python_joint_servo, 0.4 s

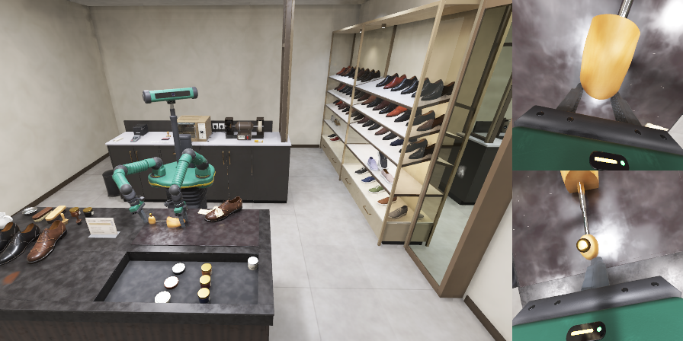R joints 36 80 85 77 -65 76 -52, 591 -96 984, 0 32 -95, 100 0 0, 0. L joints -4 48 2 75 -10 58 -79, 594 175 973, 0 12 -99, -100 0 0, 58. Torso joints 688. Base. Camera 2011 717 2045, -90 -3 -43, -3 100 0
right.servo_j([0.635, 1.396, 1.489, 1.343, -1.127, 1.324, -0.908])
right.gripper.move(0.000)
left.servo_j([-0.076, 0.831, 0.040, 1.307, -0.180, 1.019, -1.373])
left.gripper.move(0.058)
torso.move(0.688)
base.move(0.000, 0.000, 0.000)

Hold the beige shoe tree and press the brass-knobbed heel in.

right.servo_j([0.615, 1.402, 1.491, 1.340, -1.118, 1.306, -0.897])
left.servo_j([-0.077, 0.833, 0.050, 1.305, -0.167, 1.018, -1.374])
left.gripper.move(0.054)
